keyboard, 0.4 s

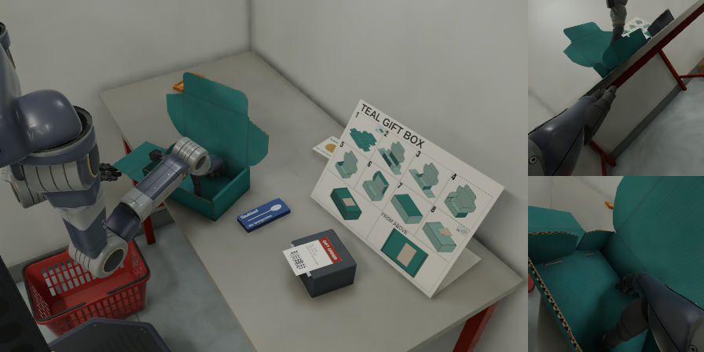R -172 959 1056, 1 100 2, 18 -2 98, 91, tips 14 -8 124, 21 98 125, 4 98 124, -13 100 122, -28 100 105. L -519 1065 1128, 49 87 9, -85 50 -16, 29, tips 56 -104 74, 27 -144 97, 4 -151 106, -17 -145 97, -39 -123 86. Base. Camera 1774, 0 66 75, 100 0 0

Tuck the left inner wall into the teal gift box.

R> x3 L> d10 w13 x1 middle 0 3 3
